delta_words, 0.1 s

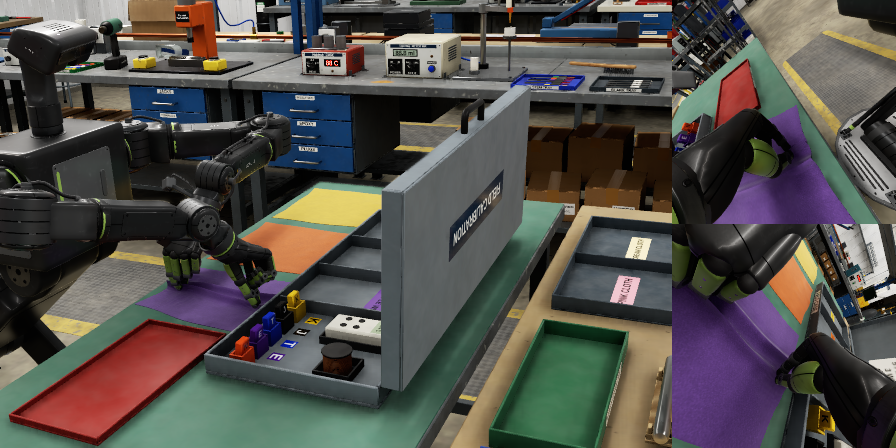R -186 662 1431, 23 97 -11, 44 0 90, 0, tips 13 42 125, 16 53 126, 6 44 74, -10 41 66, -21 39 60. L -342 662 1523, -8 100 4, 44 0 90, 0, tips 16 -40 122, 17 -54 124, 7 -45 63, -10 -43 56, -22 -42 51. Base. Camera 679, -2 34 94, 100 5 0

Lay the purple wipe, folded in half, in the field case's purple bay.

R up 9 tipaway 0t503517494i503484494m500500498r500500498l500500498 L up 9 tipaway 0t502477490i505522489m500500501r500500501l500500500 B500500500
